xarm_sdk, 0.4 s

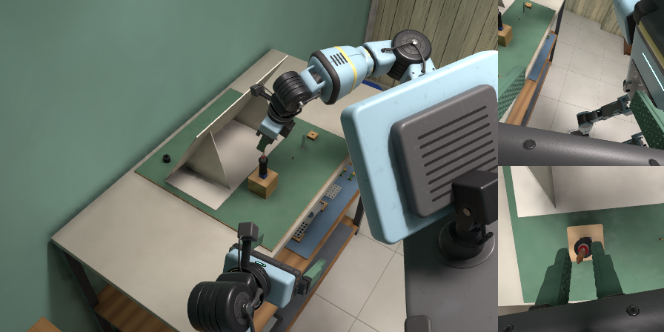R 519 -394 193, 31 -9 -95, -30 -95 -1, 22. L 411 58 383, -36 -80 -48, -93 36 10, 110. Base. Camera 391 525 1103, 12 -67 -73, -98 -18 0
right.set_servo_cartesian([519.3, -394.1, 193.1, -179.6, -18.9, -17.8])
right.set_gripper_position(172)
left.set_servo_cartesian([410.6, 57.6, 383.5, 168.2, -60.9, -101.1])
left.set_gripper_position(850)
base.move(0.0, 0.0, 0.0)

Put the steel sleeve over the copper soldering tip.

right.set_servo_cartesian([514.6, -393.4, 207.1, -179.6, -18.9, -17.7])
right.set_gripper_position(230)
